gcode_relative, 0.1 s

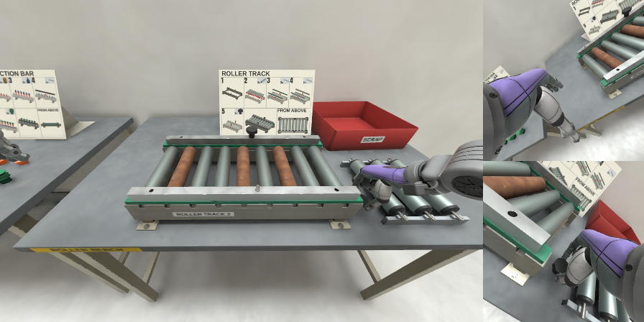R 479 -323 846, 0 0 -100, 99 11 0, 20, tips 14 22 124, 16 70 125, 6 45 63, -10 43 56. L 366 386 1031, 0 0 -100, -100 0 0, 96, tips 15 12 123, 21 -106 124, 4 -106 125, -13 -107 122. Base. Head 0 39. Camera 204 0 1196, 78 0 -63, 0 -100 0

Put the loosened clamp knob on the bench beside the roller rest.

T1 G91 G1 X-0.1 Y0.0 Z-1.0 A0.0 B0.0 C0.0 S5.8
T1 M100 (thumb) 0.5 -1.8 1.1
T1 M100 (index) -0.3 2.0 1.1
